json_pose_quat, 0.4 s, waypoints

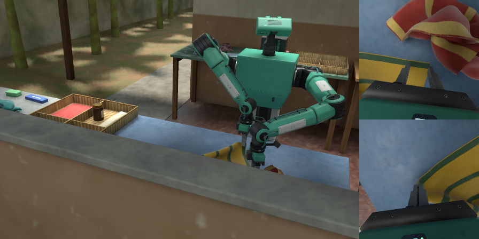R 475 -3 58, 0 0 -100, 100 0 0, 3. L 687 101 32, 0 0 -100, 91 42 0, 45. Base. Camera 2065 298 903, -84 -35 -41, -40 92 2
{"right": {"position": [0.475, -0.003, 0.058], "rotation": [0.002, -0.707, -0.708, 0.000], "gripper": 0.003}, "left": {"position": [0.687, 0.101, 0.032], "rotation": [0.000, 0.540, 0.842, 0.001], "gripper": 0.045}, "base": [0.000, 0.000, 0.000]}

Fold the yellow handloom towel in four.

{"right": {"position": [0.474, -0.003, 0.058]}, "left": {"position": [0.687, 0.101, 0.016], "rotation": [0.001, 0.540, 0.842, 0.002]}}
